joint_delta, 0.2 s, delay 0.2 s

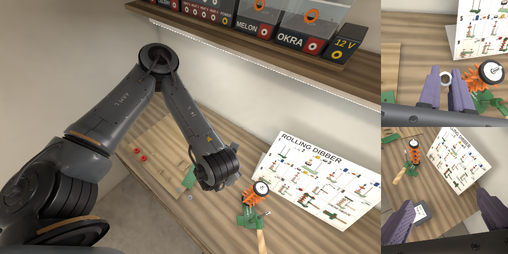R joints 145 64 -132 81 -64 55 -150, 542 -398 554, 30 66 -69, 94 -10 32, 94. L joints 103 36 -119 132 -75 -51 11, 475 186 269, 71 6 -70, 9 -100 0, 17. Torso joints 673. Base. Camera 200 63 839, 32 52 -79, 85 -53 0

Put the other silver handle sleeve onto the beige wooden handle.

R499502500501500499500500 L605315484528520585596490 B500500500
